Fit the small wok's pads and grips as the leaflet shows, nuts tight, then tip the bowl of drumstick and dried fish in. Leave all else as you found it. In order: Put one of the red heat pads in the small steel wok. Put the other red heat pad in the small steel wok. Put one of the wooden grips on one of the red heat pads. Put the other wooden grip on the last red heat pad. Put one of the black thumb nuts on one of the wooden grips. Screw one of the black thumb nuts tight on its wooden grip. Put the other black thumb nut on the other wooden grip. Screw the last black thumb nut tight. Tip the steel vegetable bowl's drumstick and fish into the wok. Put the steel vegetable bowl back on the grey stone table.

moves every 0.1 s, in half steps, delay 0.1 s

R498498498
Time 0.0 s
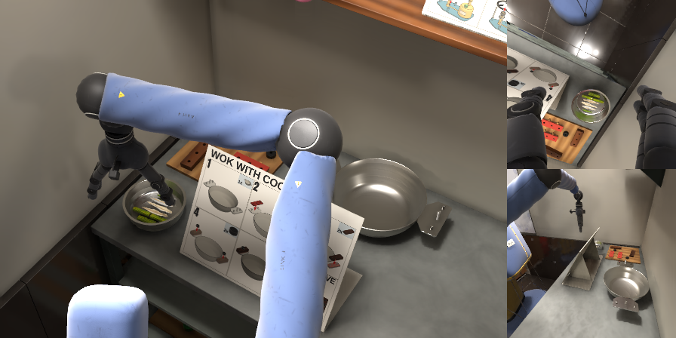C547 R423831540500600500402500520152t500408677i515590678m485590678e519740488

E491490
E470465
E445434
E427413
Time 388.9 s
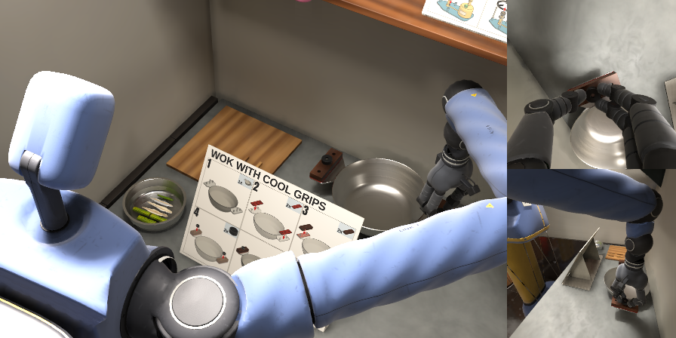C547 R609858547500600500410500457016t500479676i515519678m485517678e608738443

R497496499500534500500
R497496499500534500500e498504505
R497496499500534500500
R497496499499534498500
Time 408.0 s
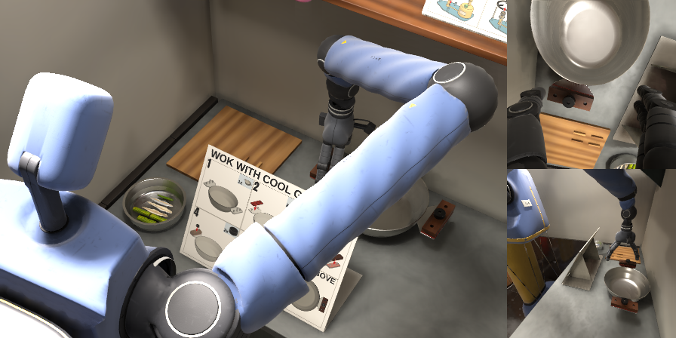C547 R546849580501600500466500406152t500408676i515590678m485590678e580714489

R457500521501466502500e481514529
R457498521501466502500e488526525
R459500520500464500500e483520528
R457500521500464500500
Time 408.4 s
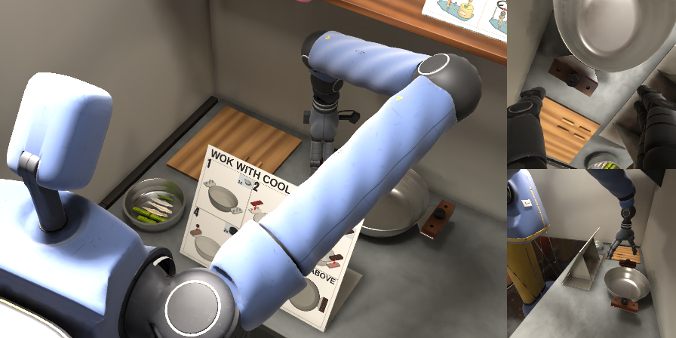C547 R537850585500600500493500400152t500408676i515590678m485590678e576715495

R455500522502466499500
R456500520502466499500
R458498519500464500500
R459498520500464500500
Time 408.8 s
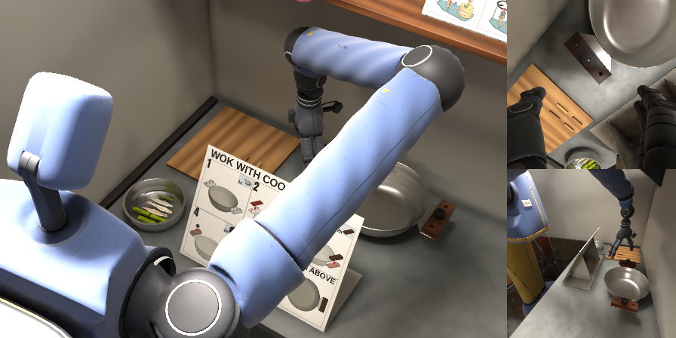C547 R528850590501600500521500402152t500408676i515590678m485590678e570715501

R459500520500466500500
R455506522500468500500
R453510522500470500500
R453514522500472500500e460508536
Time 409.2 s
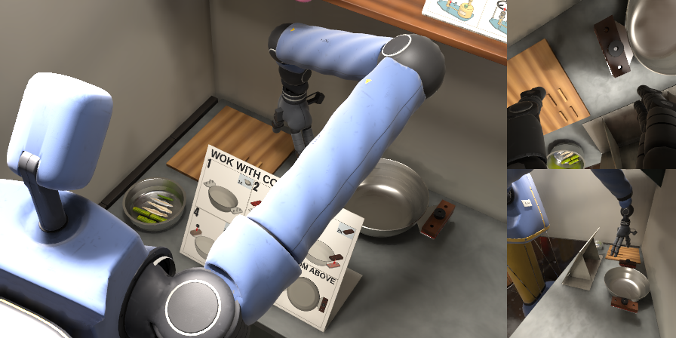C547 R517852596500600499549499413152t500408676i515590678m485590678e560714510

R454514523502474499500e459506534
R452514524503474501500e461510533
R452514524501474502500
R454516523500474500500
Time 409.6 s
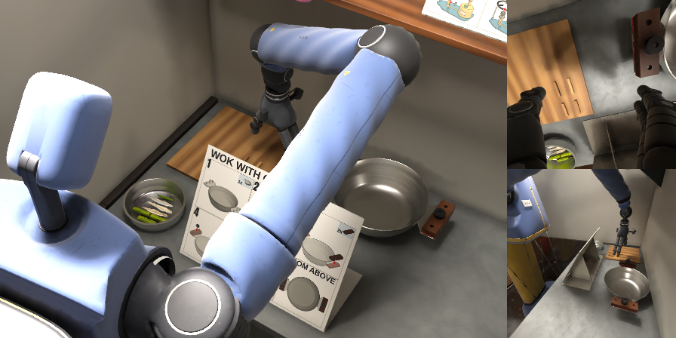C547 R507855601500600500566500425152t500408676i515590678m485590678e551715517

R455520522502474499500
R454518521502474499500
R456514520500474500500
R461510517500480500500
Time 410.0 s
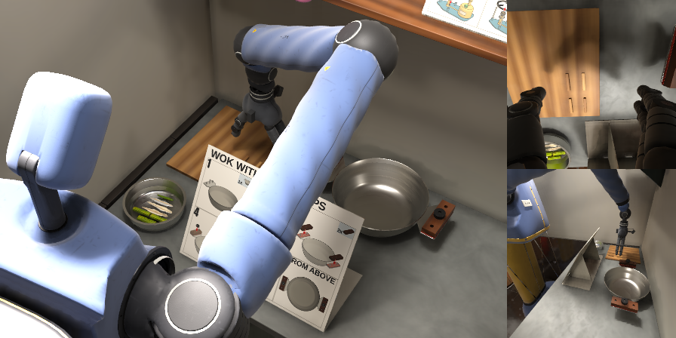C547 R498860606501600500580499439152t500408676i515590678m485590678e542717524

R471506514502486499500e484524516
R485502506503492501500
hold
R497498499500500500500
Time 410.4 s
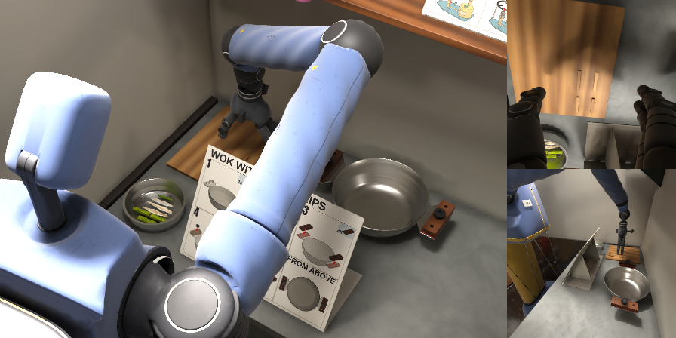C547 R493862609501600500585500447152t500408676i515590678m485590678e540719525

hold
hold
Rt500496498i500505498m500505498
Rt500487492i500514492m500514492
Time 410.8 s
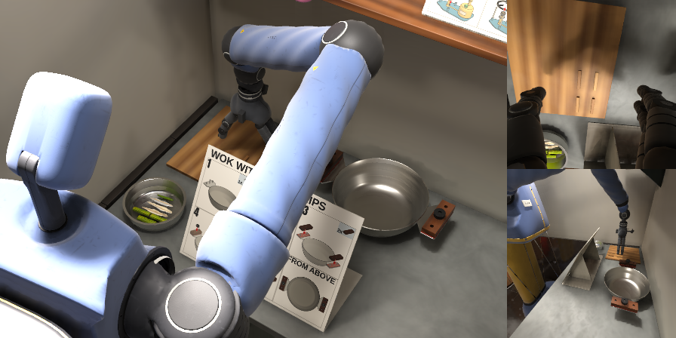C547 R493862609500600500585500447152t500408676i515590678m485591678e540720526

Rt500479485i500523486m500522486
Rt500477483i500523485m500523485
Rt500484487i500516488
Rt500493494i500508494m500508494
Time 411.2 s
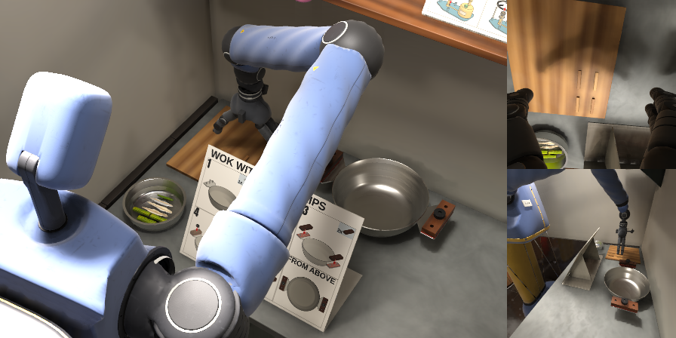C547 R493862609500600500585500447152t500388663i515611666m485611666e540720526

hold
hold
R488498500t500506505i500495502m500496502
R476498502t500514511i500487508m500487508
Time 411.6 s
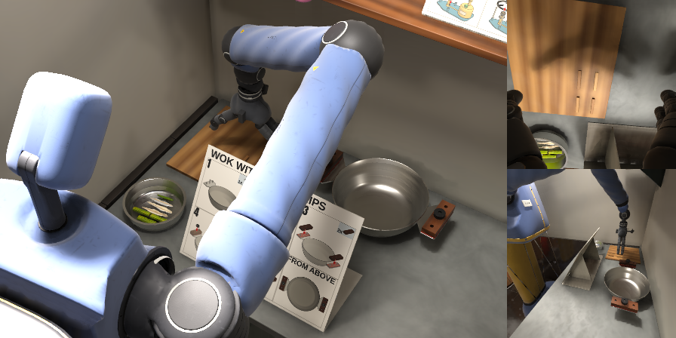C547 R492862609500600500585500447152t500382658i515618661m485617661e539720526

R463500504502498499500t500513511i500488508m500488508
R455502505504498498500t500505504i500490507m500489507
R452504504504498498500t500504503i500494504
R452504504504498498500t500505503i500495503m500495503
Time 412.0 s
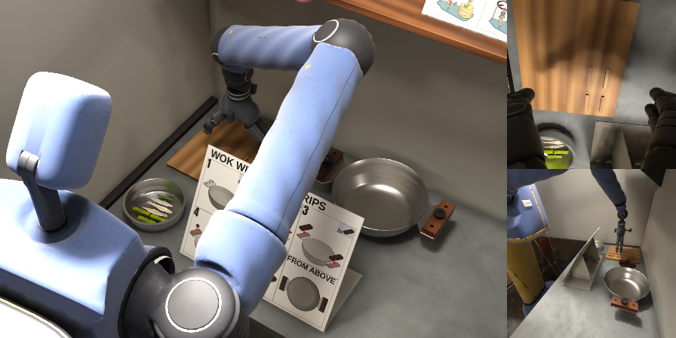C547 R485862610501600502585500448152t500393667i515605669m485605669e536720528

R453504506504498498500t500502502i500498501m500499501
R454504507504498498500t500503502i500496502m500497502
R451502506504498498500t500499500i500501500m500501500
R451502506504498498500i500501500
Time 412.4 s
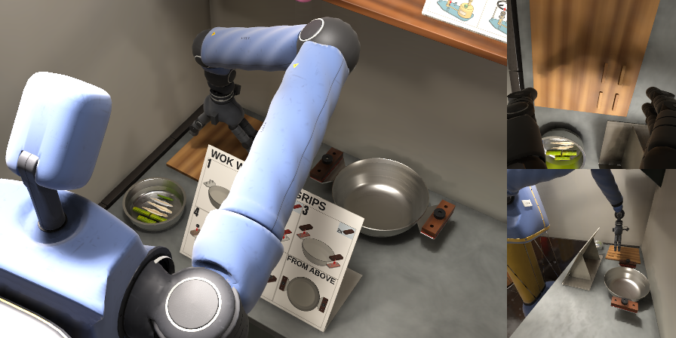C547 R475864612502600504586500449152t500397670i515601671m485602671e530722531

R451502506504498498500t500499499
R451504506504498498500
R453504506504498498500
R455504505
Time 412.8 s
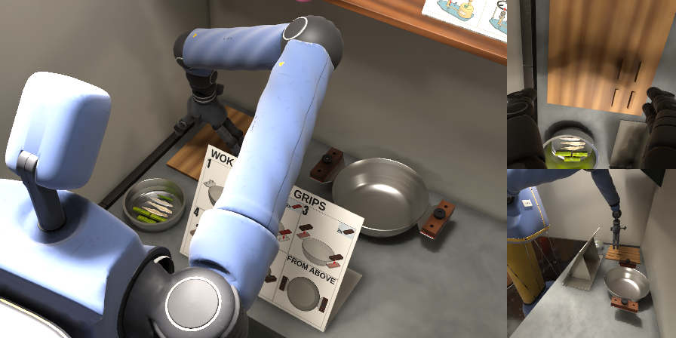C547 R463865614504600506587500451152t500396669i515603671m485603671e520724535

R461502503502498499500
R470500503
R484498500
hold
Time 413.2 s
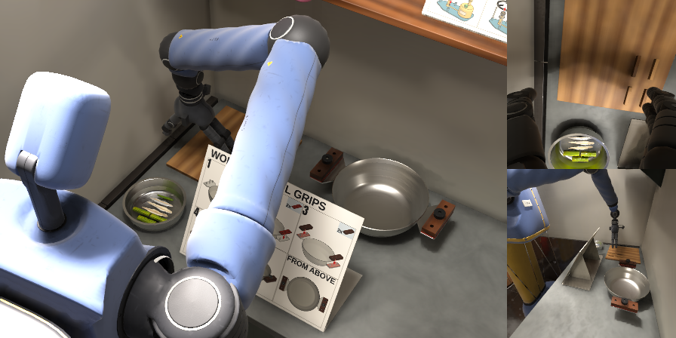C547 R457866615504600507588500452152t500396669i515603671m485603671e516725537

hold
hold
R494498494504500498500e496496500
R488498486507498496500
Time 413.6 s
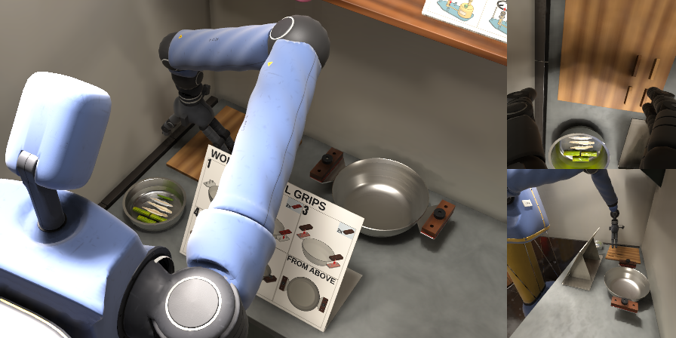C547 R457866615504600507588500452152t500396669i515603671m485603671e516725537

R483496477511496494500
R479496470513496495500
R478498469513498495500
R478498469512498493500
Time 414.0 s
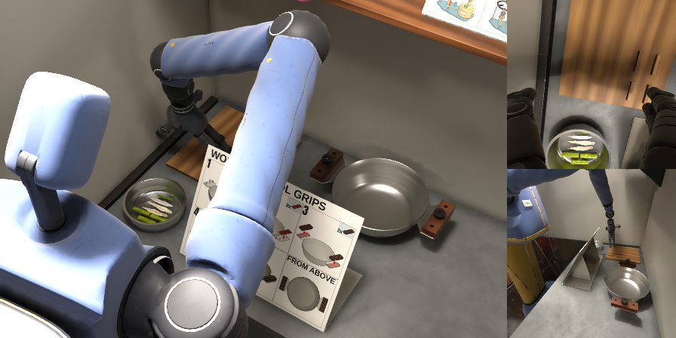C547 R454866610508598516589501454152t500396669i515603671m485603671e516721536

R475498468512496493500
R474498469512496493500
R476500470512496493500
R478500469512496493500
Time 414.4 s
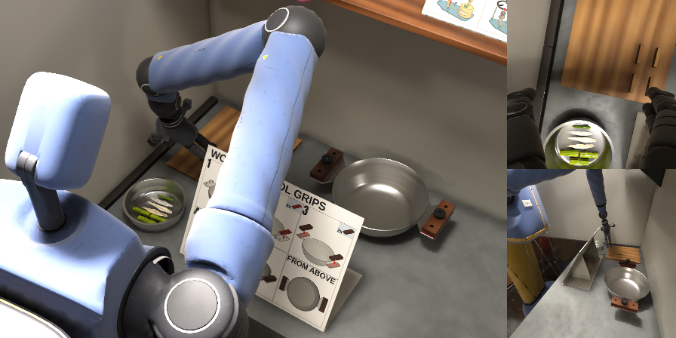C547 R448866603513596527590500456152t500396669i515603671m485603671e513718536

R478498469512496493500
R478498469512498493500
R478500469512498493500
R478500469512496493500
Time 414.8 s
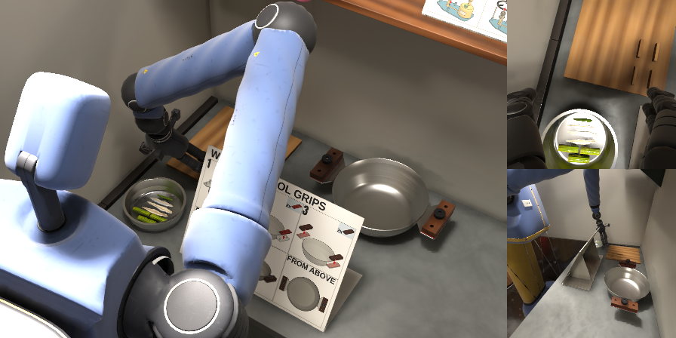C547 R444866596516592536591500458152t500396669i515603671m485603671e508717537

R478500469512496493500e486514508
R480502468511496496500e500534509
R478504469510496497500e498528508
R478502469509496495500e480516509
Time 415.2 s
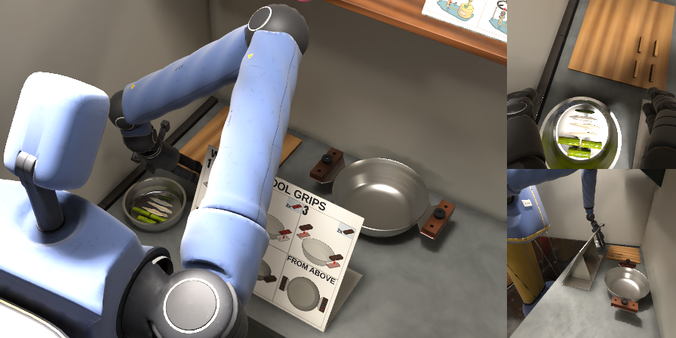C547 R440866590518588544592501462152t500396669i515603671m485603671e506720539

R478502469509496495500e487526509
R478500469511496496500e499542510
R481502469511496496500e487532509
R478504469509496495500e465516510
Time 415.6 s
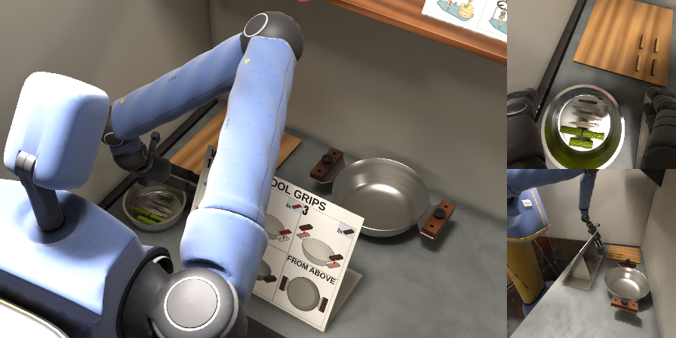C547 R435867583518584551594501465152t500396669i515603671m485603671e503726541

R478502469511496494500
R476502470511496496500
R477502471509496495500
R480502472509498495500
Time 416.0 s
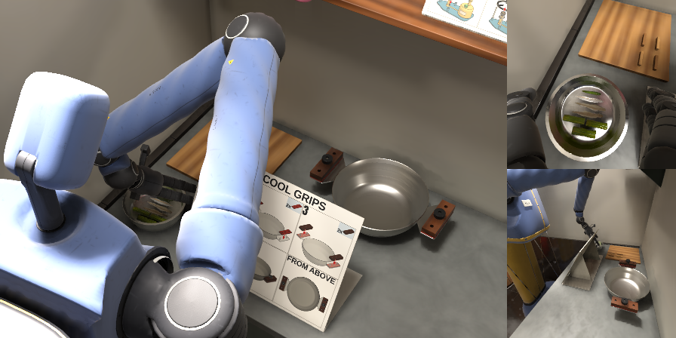C547 R431868578519580557595501468152t500396669i515603671m485603671e496727543

R485500476509498495500
R489500481505498497500
hold
R498498496502500499500
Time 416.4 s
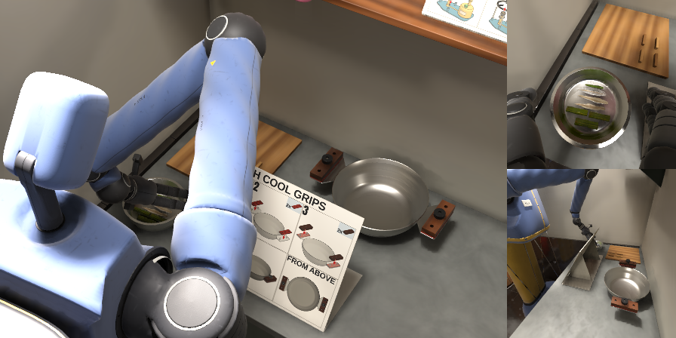C547 R428868573520577561595500469152t500396669i515603671m485603671e487727544

hold
hold
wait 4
R499500498
hold
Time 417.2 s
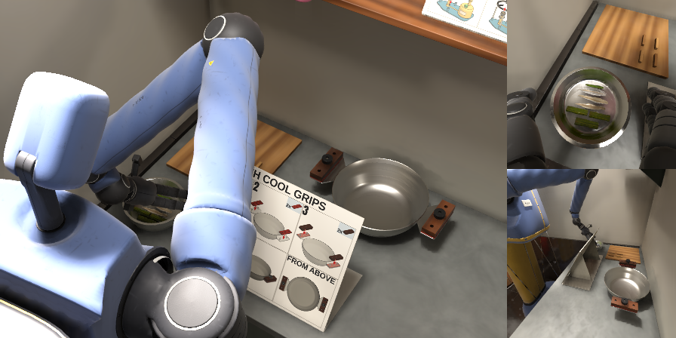C547 R428868573520576562595500469152t500396669i515603671m485603671e485728544

hold
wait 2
R499502498
R499506498
R499508498
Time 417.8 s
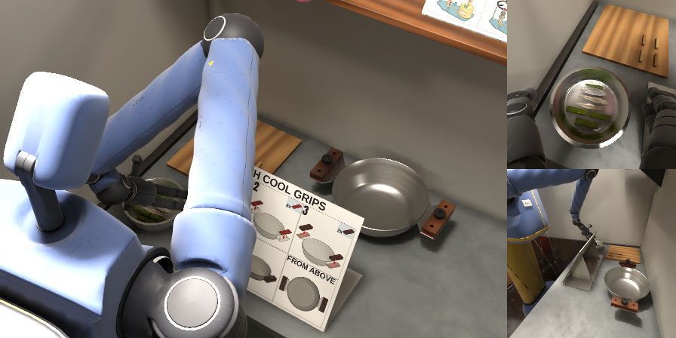C547 R428869573520576562595500469152t500396669i515603671m485603671e485728544

R500508496
R500510496
R498510496
R499510498
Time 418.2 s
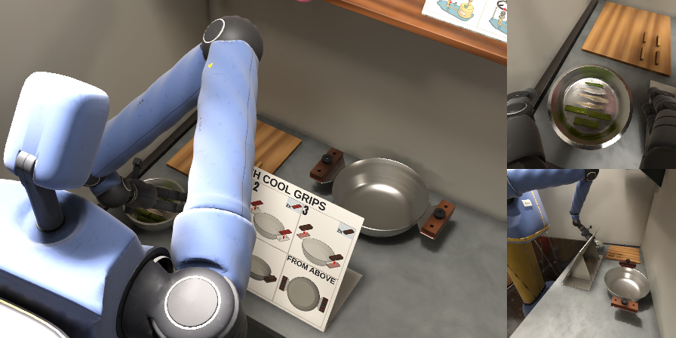C547 R429871573520576562595500469152t500396669i515603671m485603671e485731545

R501510497
R501510497
R498508496
R498508496
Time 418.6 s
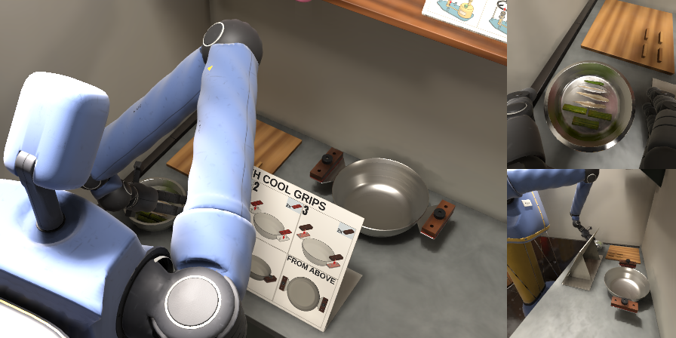C547 R429874573520576562595500469152t500396669i515603671m485603671e485732545

R498508496
R499508498
R499508498
R499508498
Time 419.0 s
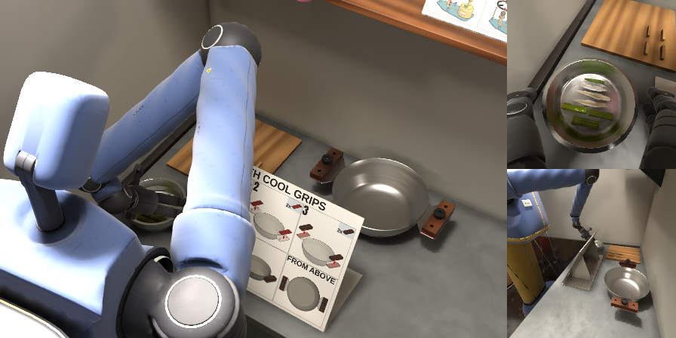C547 R429876573520576562595500469152t500396669i515603671m485603671e484735545

R499510498
R499510498
R499508498
R499506498
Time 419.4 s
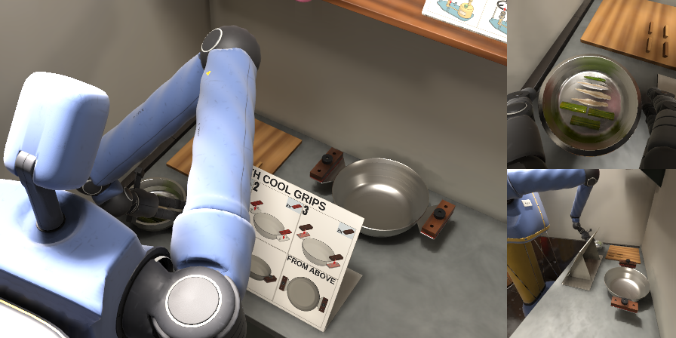C547 R429878573520576562595500469152t500396669i515603671m485603671e484736546

hold
R499500498
hold
hold
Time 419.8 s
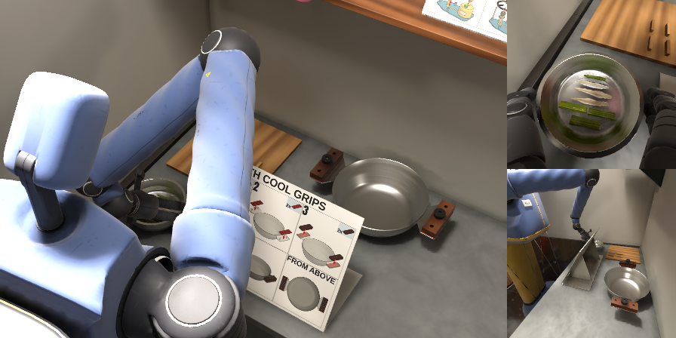C547 R429880573520576562595500469152t500396669i515603671m485603671e484737546

hold
Rt500507504i500491505m500491505
Rt500511507i500487507m500487507
Ri500487507m500487507
Rt500502502i500490504m500489504
Rt500500499i500501500m500501500
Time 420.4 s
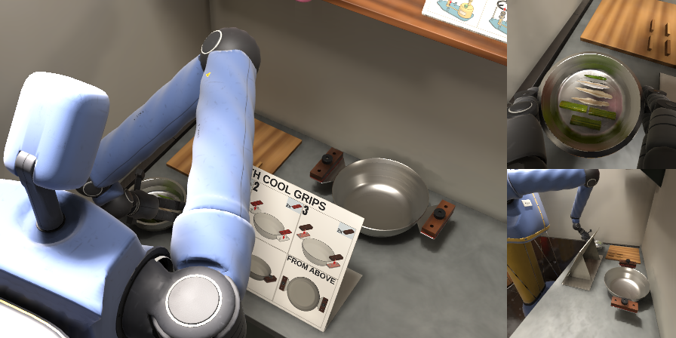C547 R429880572520576562595500469152t500402673i515593676m485593676e484737546

Rt500507503i500498501m500499501
Rt500515506i500494502m500496502
R497498499t500514506i500490504m500490504
Rt500516506i500487505m500485505
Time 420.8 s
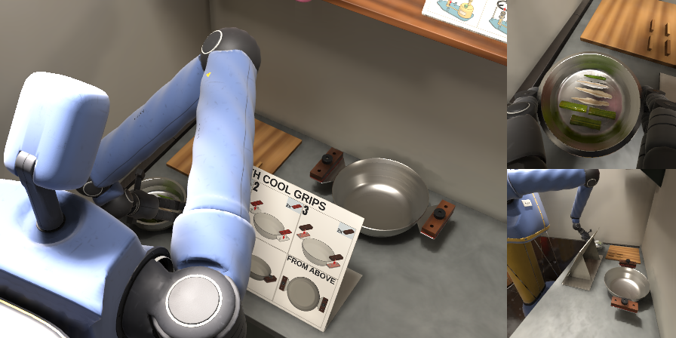C547 R429880573520576562595500469152t500404674i515593676m485594676e484737546

Rt500515506i500486505m500486505
Ri500486505m500488505
hold
hold
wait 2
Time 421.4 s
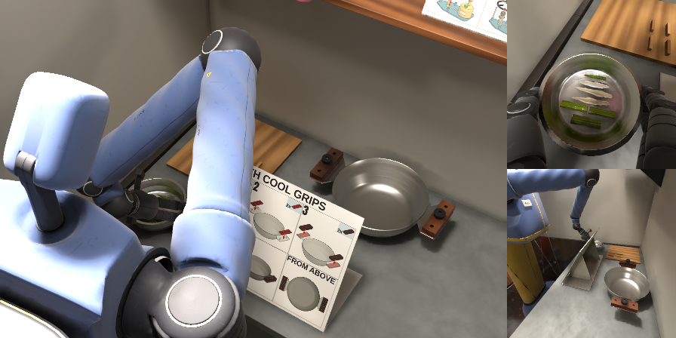C547 R428879572520576562595500469152t500406675i515593677m485592677e484737546

hold
R499498498500500500500
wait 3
Rt500509504i500492503m500493503
Rt500502501i500498501m500498501
Rt500499500i500501499m500501500
Rt500498499i500502498m500502499
Rt500498499i500503498m500502499
